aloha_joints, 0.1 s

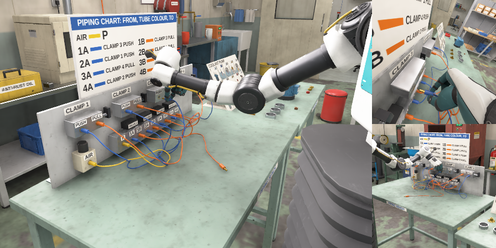R joints 45 23 55 -25 -94 107, 542 -567 179, 29 -18 -94, -49 -87 1, 1, tips 17 34 124, 16 56 125, 6 45 63, -10 43 56, -22 42 51. Torso joints 389. Base. Camera 353 537 528, 10 -92 -38, -99 -11 1
[0.792, 0.403, 0.967, -0.439, -1.633, 1.865, 0.01, 0.017, 0.034, 0.124, 0.016, 0.056, 0.125, 0.006, 0.045, 0.063, -0.010, 0.043, 0.056, -0.022, 0.042, 0.051, 0.389, 0.000, 0.000, 0.000]

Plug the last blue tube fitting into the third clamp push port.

[0.833, 0.395, 0.898, -0.459, -1.602, 1.882, 0.00, 0.018, 0.049, 0.119, 0.018, 0.043, 0.120, 0.006, 0.045, 0.063, -0.010, 0.042, 0.057, -0.021, 0.041, 0.051, 0.389, 0.000, 0.000, 0.000]
